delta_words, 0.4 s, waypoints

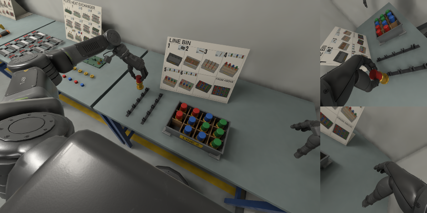R 496 451 157, 0 100 0, 46 0 89, 96, tips 15 -12 123, 21 106 124, 4 106 125, -13 107 122, -28 104 102. L -121 500 530, 0 100 0, -98 0 18, 24, tips 15 -28 124, 24 -67 125, 6 -67 124, -10 -41 57, -22 -41 52. Base. Head 28 56. Camera 1476, 0 83 56, 100 0 0

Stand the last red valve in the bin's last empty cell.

R near 1 tipaway 0 L right 61 up 22 near 83 ccw 4 close 15t502475491i498515495m500512496r500498498l500500499 B500500500
